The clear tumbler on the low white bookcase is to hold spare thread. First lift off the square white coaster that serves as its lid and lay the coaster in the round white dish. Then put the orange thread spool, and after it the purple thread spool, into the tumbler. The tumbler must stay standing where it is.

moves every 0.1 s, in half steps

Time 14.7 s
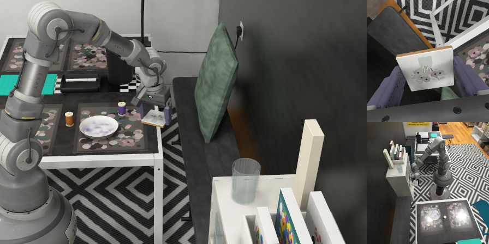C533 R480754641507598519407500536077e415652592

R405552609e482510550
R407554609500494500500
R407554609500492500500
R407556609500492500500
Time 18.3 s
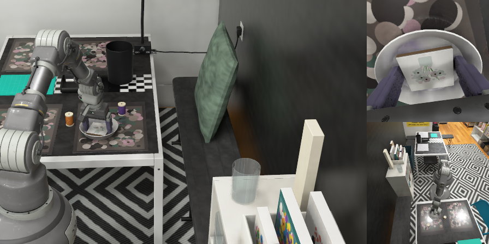C533 R423815715505598520402500522084e403695649

hold
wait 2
R498482498
R496456496
R488428500496506502500
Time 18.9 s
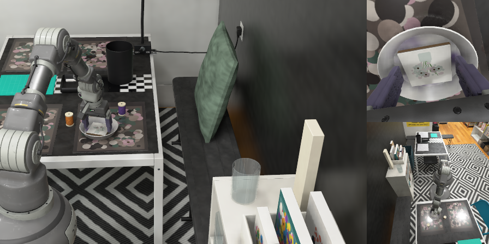C533 R423811714505598520402500522084e402693648

R474414506490512504500
R448414520484520506500
R422424532478526508476
R396450545476530508500
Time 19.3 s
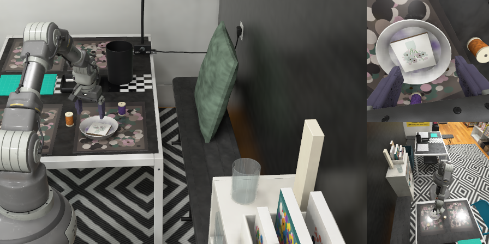C533 R415798718503599512405499533084e396688646

R382480549476530508500
R388510545480524506500
R404532539486516506500
R430548528492510504500
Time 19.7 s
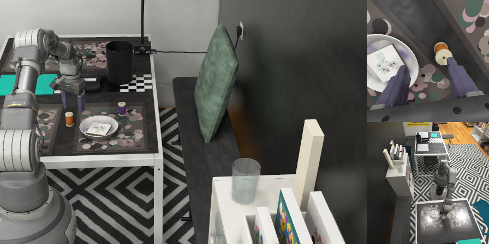C533 R398798724500600501410500544060e386696651

R448554522
R468544514
hold
R494516502
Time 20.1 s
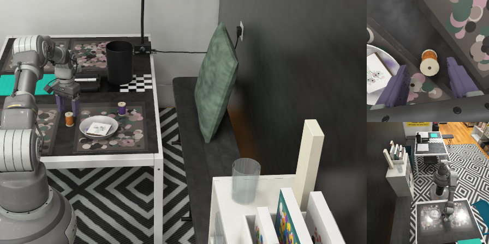C533 R393803727500600499411500546060e384703654

hold
hold
hold
R500518502
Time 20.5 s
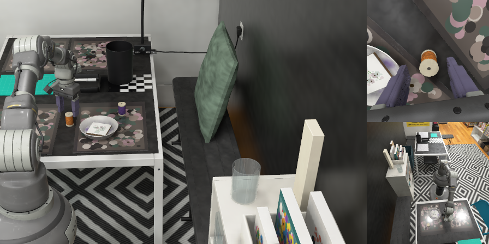C533 R393804727500600500411500546060e384704654

R502528506500498500466
R502530506
hold
R500512500502500500500
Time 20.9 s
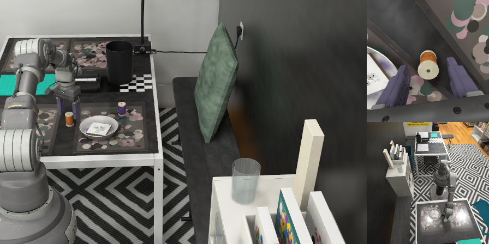C533 R393807727500600500411500545060e384706655

hold
hold
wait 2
R498502500
R498488498
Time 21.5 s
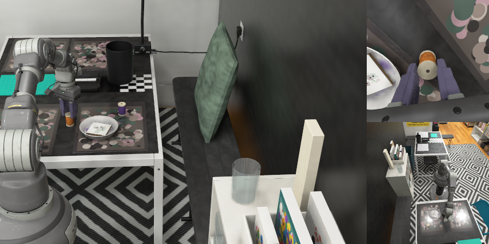C533 R393807727500600500411499545031e384706655

R498470494
R498448490
R498436488e488452480
R498438488
